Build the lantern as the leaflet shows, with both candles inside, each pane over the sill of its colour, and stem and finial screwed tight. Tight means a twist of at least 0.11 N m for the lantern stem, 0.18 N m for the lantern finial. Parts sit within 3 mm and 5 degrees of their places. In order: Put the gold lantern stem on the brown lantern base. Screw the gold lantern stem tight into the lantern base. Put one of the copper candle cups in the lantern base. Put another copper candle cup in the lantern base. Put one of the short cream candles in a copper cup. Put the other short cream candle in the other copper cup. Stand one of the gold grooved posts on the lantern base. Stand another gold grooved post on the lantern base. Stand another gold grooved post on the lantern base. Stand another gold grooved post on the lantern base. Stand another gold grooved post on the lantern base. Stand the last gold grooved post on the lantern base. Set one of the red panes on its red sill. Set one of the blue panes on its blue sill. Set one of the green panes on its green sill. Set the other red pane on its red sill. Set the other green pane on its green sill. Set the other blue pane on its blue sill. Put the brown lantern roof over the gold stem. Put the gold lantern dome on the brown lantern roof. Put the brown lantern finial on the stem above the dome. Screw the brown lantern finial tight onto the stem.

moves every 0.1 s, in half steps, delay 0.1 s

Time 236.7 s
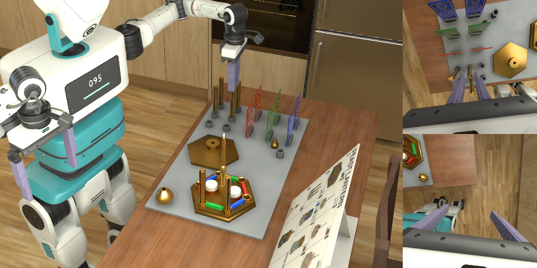C538 R412720482504600504447506415128e352683446 L531748624500600499465499406028e482698685

L502538499
L501538502e497506502
L500528503
L498518501
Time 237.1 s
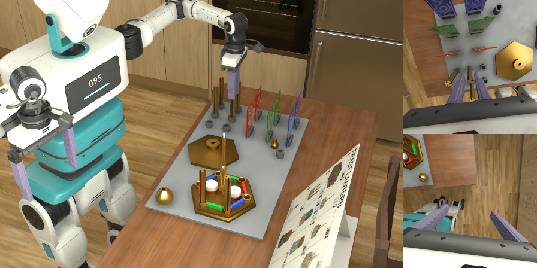C538 R412720482504600504447506415128e353683446 L531756624500600499465499406028e481698685

hold
L500502500
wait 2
L500500500500500500472
hold
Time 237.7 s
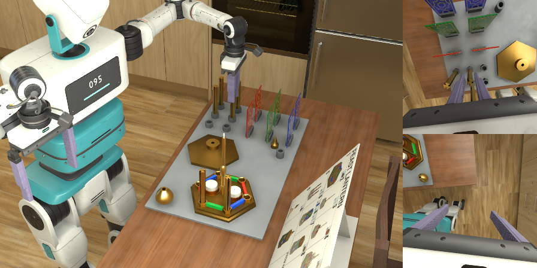C538 R412720482504600504447506415128e353683446 L531759624500600499465499406028e480699686

hold
hold
hold
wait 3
L500492500
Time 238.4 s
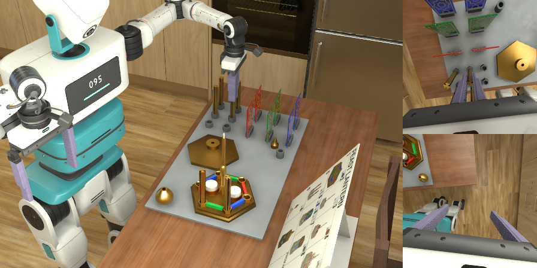C538 R412720482504600505447506415128e353683446 L531759624500600498465499406015e480699686

L500480500
L502464499
L499452498
L496444495
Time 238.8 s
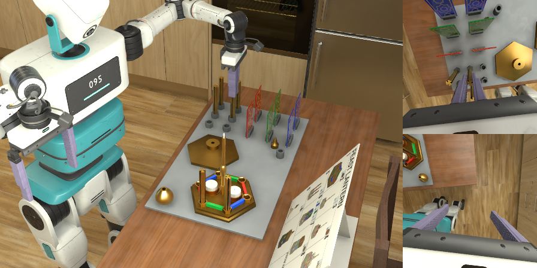C538 R412720482504600504447506415128e353683446 L531753624501600498465499406015e481699685

L495442491
L494454479
L490470465
L485486448501506502500
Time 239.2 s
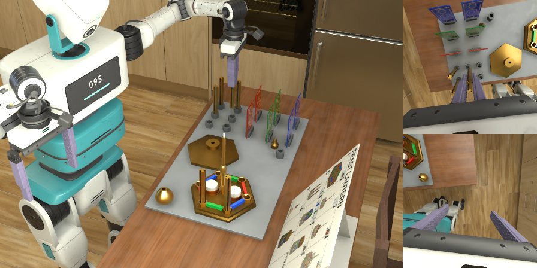C538 R412720482504600504447506415128e353683446 L530742621501600498465499406015e484698683

L480496432501512502500
L477500424500516500500e544486466
L479500420499516498500
L488500419498516501500e549484449
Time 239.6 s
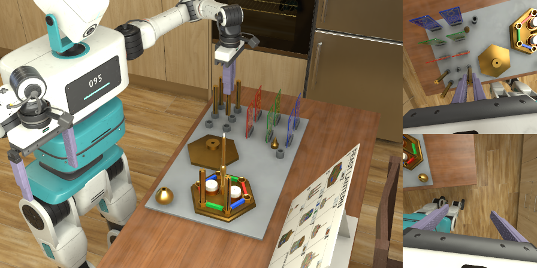C538 R412720482504600505447506415128e353683446 L525741606501600499457500410015e494696676

L498500416498516501500
L512498415498514501500
L520500414500516500500
L526500416499516498500e543486429
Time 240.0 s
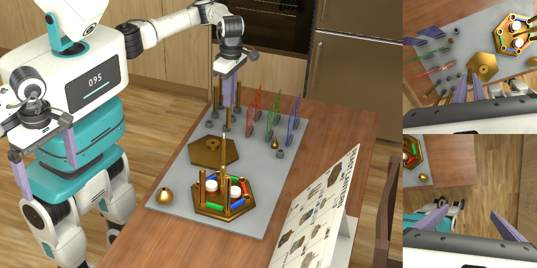C538 R412720482504600504447506415128e352682446 L525741587499600499447499415015e506693663

L530502418499516498500
L533500422499516498500
L534502420499516498500
L533502419497514500500
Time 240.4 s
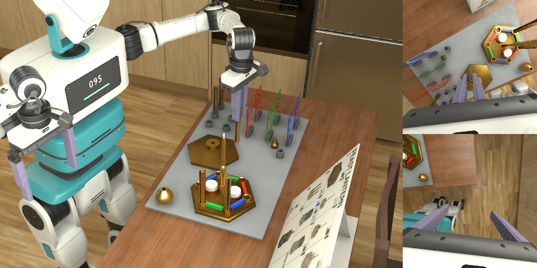C538 R412720482504600504447506415128e353683446 L531741568499600500436499423015e515691646

L533500419499514498500
L529500420499516498500
L523500419499516498500
L518498418499516498500
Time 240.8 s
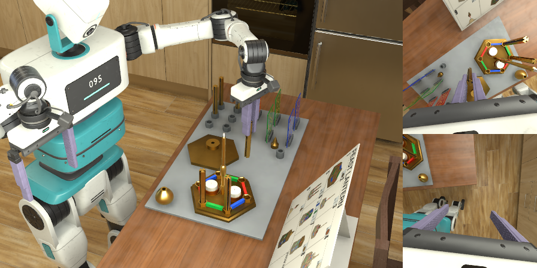C538 R412720482504600504447506415128e353683446 L537742550499600499428499431015e520690628

L509498417499514498500
L495502415499508498500
L485504418
L483502429
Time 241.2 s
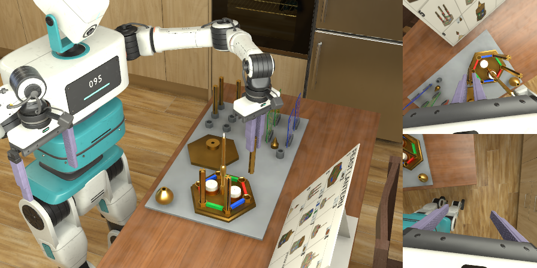C538 R412720482504600504447506415128e353683446 L538742534499600500422499437015e520689609

L483502442
L487508457
L491516472
L495526484
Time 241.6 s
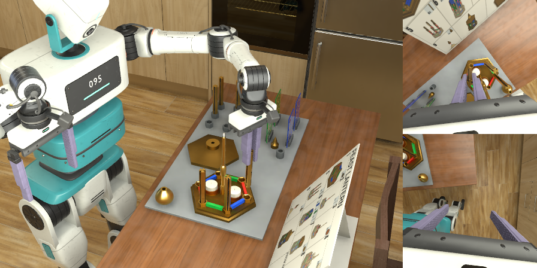C538 R412720482504600504447506415128e353683446 L534743520499600499422499437015e517688597

L498532494
L499528498
L500518500
L500508500
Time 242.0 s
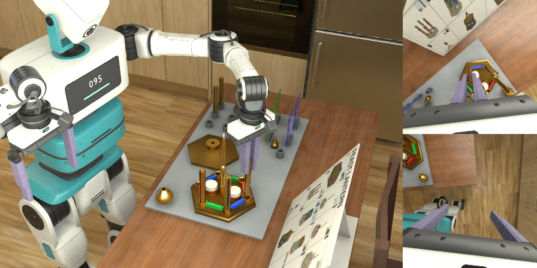C538 R412720482504600504447506415128e353683446 L533749518499600499422499437015e517691595

hold
L501500502
hold
L500500500
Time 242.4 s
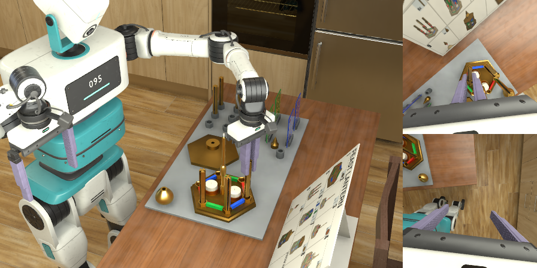C538 R412720482504600505447506415128e353683446 L533750518499600499422499437015e517692596

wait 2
L500504500
L500506500
L500506500
L500506500
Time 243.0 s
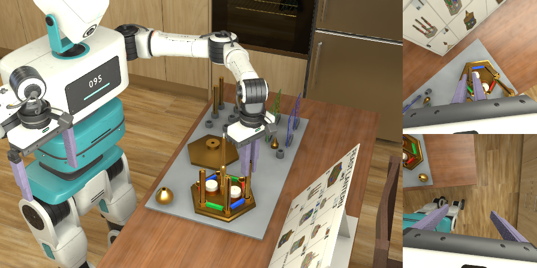C538 R412720482504600505447506415128e353683446 L533751518499600499422499437015e517692596

L500506500
L500506500
L500506500
L500506500
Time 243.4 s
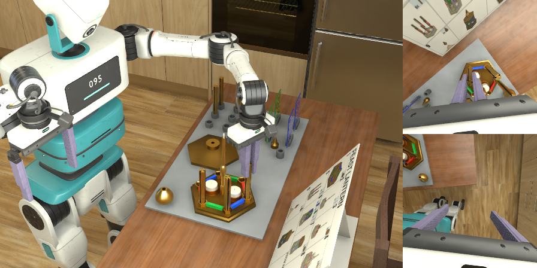C538 R412720482504600504447506415128e353683446 L534752518500600499422499437015e517693596

L500506500
L498508501
L498508501
L500506500
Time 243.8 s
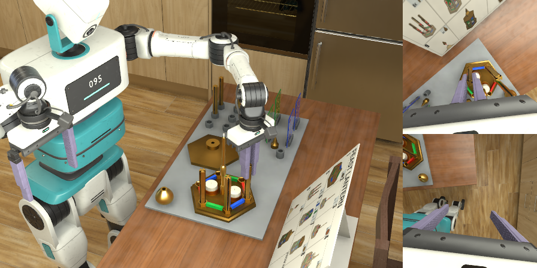C538 R412720482504600505447506415128e353683446 L533754518500600499422499437015e517694596

L500504500
L500506500
L500508500
hold
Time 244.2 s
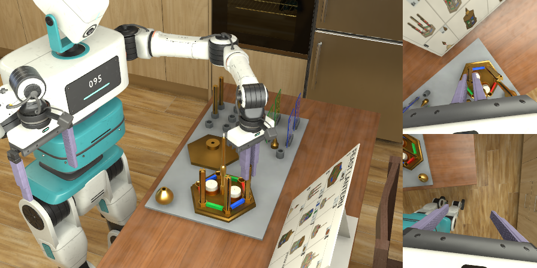C538 R412720482504600504447506415128e353683446 L534754518500600499422499437015e517694596

L500500500
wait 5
L500500500500500500514
L500500500500500500513
hold
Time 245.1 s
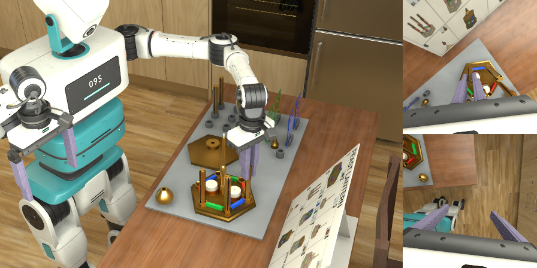C538 R412720482504600505447506415128e353683446 L534754518500600499422499437015e517694596

hold
hold
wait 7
L500492500
L500482500
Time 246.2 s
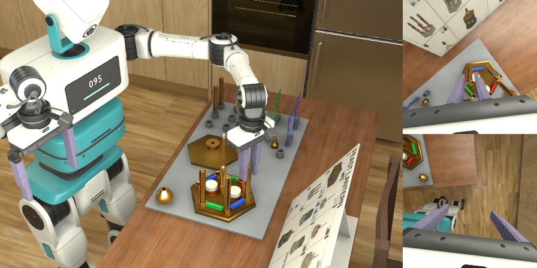C538 R412720482504600504447506415128e353683446 L534754518500600499422499437028e517694596

L500464500
L498452501
L500444503
L502446503
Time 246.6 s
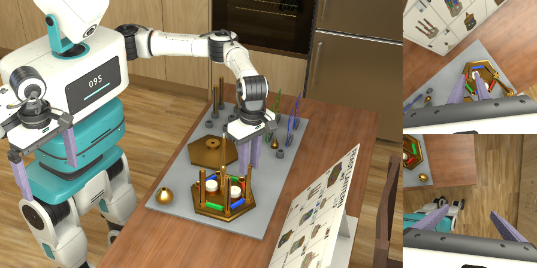C538 R412720482504600504447506415128e353683446 L533747518500600499422499437028e517691596

L505458516
L509472531
L514484550
L517494568500502500500
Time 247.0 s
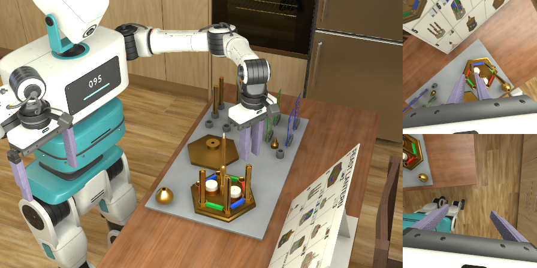C538 R412720482504600505447506415128e353683446 L535738522500600499422499437028e517686598

L518502582500508500500
L514504590500512500500
L504502593501514502500
L494500590501516502500
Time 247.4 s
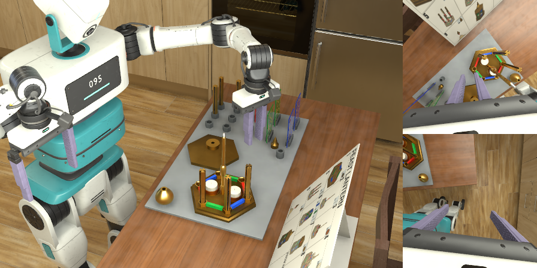C538 R412720482504600505447506415128e353683446 L538737539500600498419499441028e520688615

L482500587501516502500
L473500586501514502500
L475498585501514502500
L478496586501514502500
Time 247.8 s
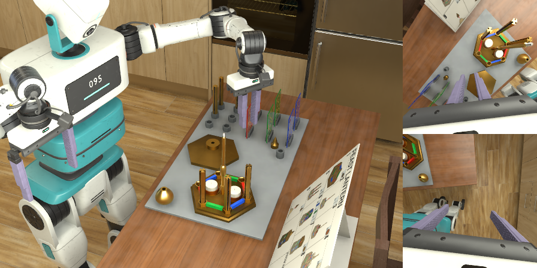C538 R412720482504600505447506415128e353683446 L534737559500600498413499451028e518690635

L476498587501514502500
L473500589501516502500
L472502588501516502500
L470502586501514502500
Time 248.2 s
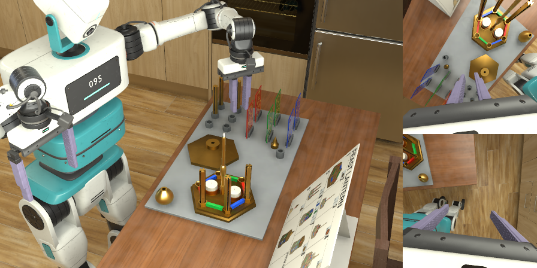C538 R412720482504600505447506415128e353683446 L529737576500600498408499460028e512692653

L472502588501514502500
L473500589501514502500
L473498589501514502500
L473500589501514502500
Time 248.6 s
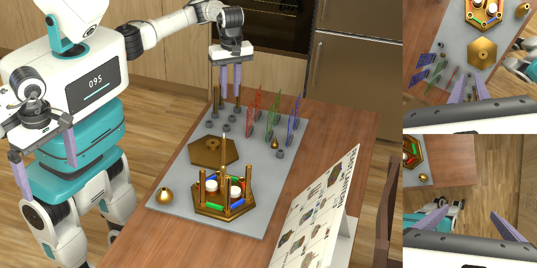C538 R412720482504600505447506415128e353683446 L521737598500600498404499472028e500695670

L474502588501514502500
L475502585503512500500
L478500576e435516540
L482502565501502502500
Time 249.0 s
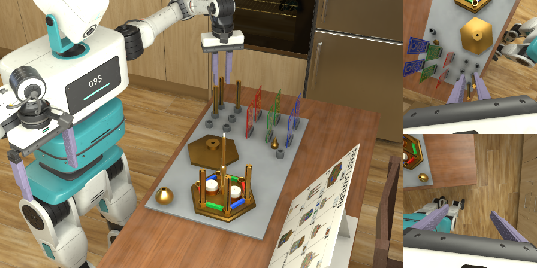C538 R412720482504600505447506415128e353683446 L515737617499600499402499482028e484698684

L485510549
L488520534
L492530519e465492514
L498536507
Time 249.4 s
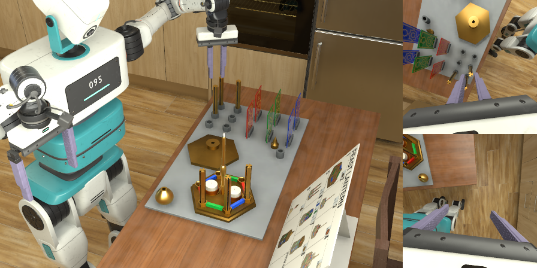C538 R412720482504600505447506415128e353683446 L512739628499600499401499483028e472700690

L501530502
L500518500
L500508500
hold
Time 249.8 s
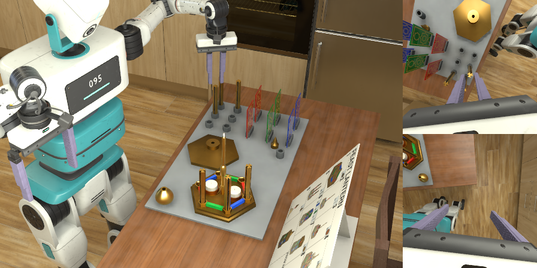C538 R412720482504600505447506415128e353683446 L511746630498600499401498483028e468699691

hold
hold
L499508498
L499518498
L500530500
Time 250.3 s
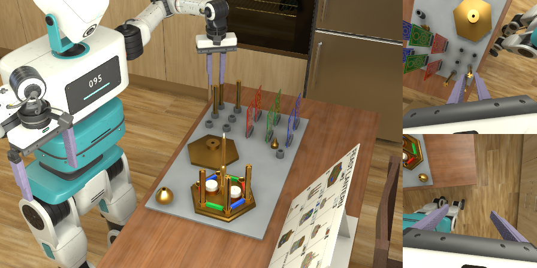C538 R412720482504600505447506415128e353683446 L511747629499600499401498483028e468699691

L500536500
L498538501
L497536500
L497528500
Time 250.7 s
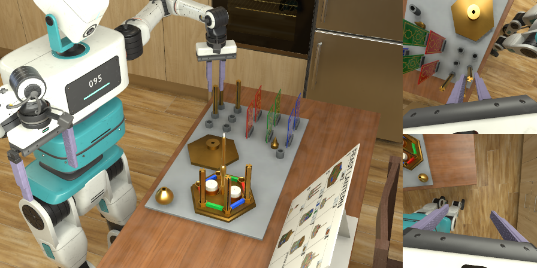C538 R412720482504600504447506415128e353683446 L511754630498600499401498483028e466698692

L498518501
L500508500
hold
hold
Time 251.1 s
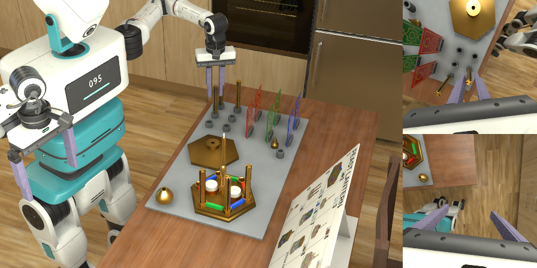C538 R412720482504600504447506415128e353683446 L511759630498600499401498483028e465697692

hold
L500500500500500500472
hold
hold
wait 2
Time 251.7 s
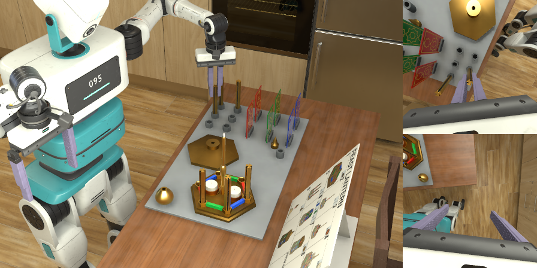C538 R412720482504600504447506415128e353683446 L511759630499600499401499483015e465697692

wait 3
L500492500
L499482498
L500468500
L500456500500500500500
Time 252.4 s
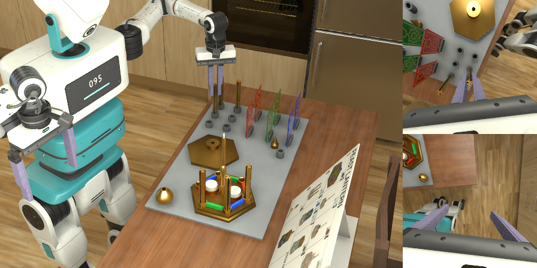C538 R412720482504600504447506415128e353683446 L511757629499600499401499483015e466698692

L499448498
L498446491
L495456481500498500500
L492472466500496500500
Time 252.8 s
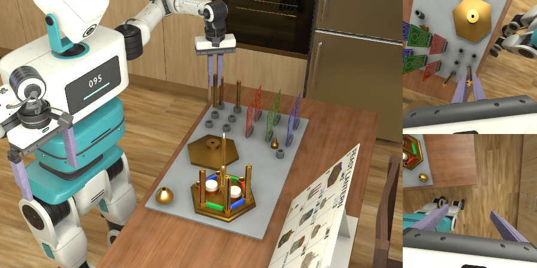C538 R412720482504600504447506415128e353683446 L510746629499600499401499483015e468698691

L487488447500492500500
L485496431500488500500
L481500423500486500500
L478498419498486501500
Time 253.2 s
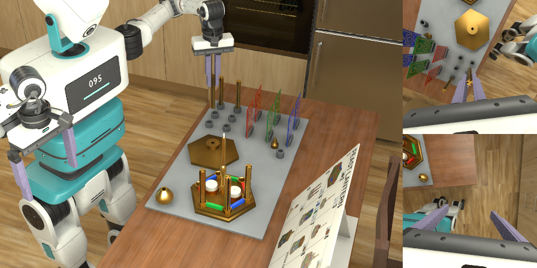C538 R412720482504600504447506415128e353683446 L509742620499600499402499478015e478697687

L479496417498484501500
L484498417498484501500
L486498417498484501500
L488498419500484500500
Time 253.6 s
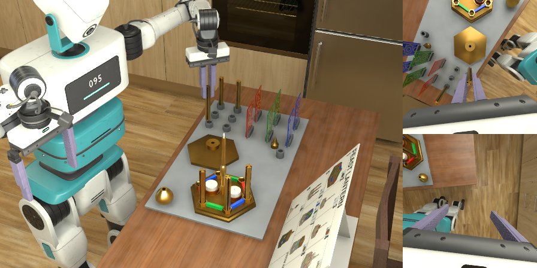C538 R412720482504600504447506415128e353683446 L505742602499600499406499467015e495696675

L489500417499484498500e561494422
L490500415497484500500
L491500416498484501500
L491500416500484500500
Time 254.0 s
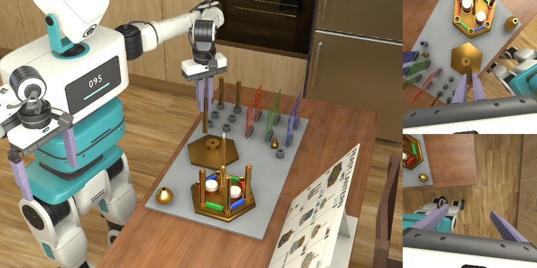C538 R412720482504600504447506415128e353683446 L502741581499600499411499454015e510695657

L491500416499484498500
L492500418497484500500e525488415
L492500418497484500500
L492500418497486500500e512472420
